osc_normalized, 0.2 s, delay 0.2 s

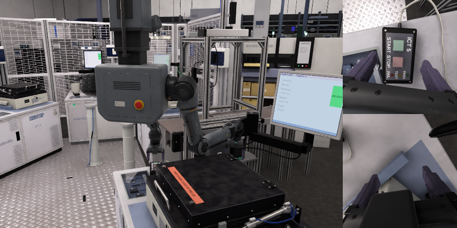R 430 -503 182, 0 0 -100, 0 -100 0, 94. L 484 41 87, 26 4 -97, 17 -99 0, 94. Base. Camera -1253 -483 924, 94 22 -27, 23 -97 0

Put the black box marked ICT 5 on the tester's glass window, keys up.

[0.000, 0.000, 0.000, 0.000, 0.000, 0.000, -1.00, 0.007, 0.002, -0.068, 0.001, -0.001, 0.098, -1.00, 0.000, 0.000, 0.000]
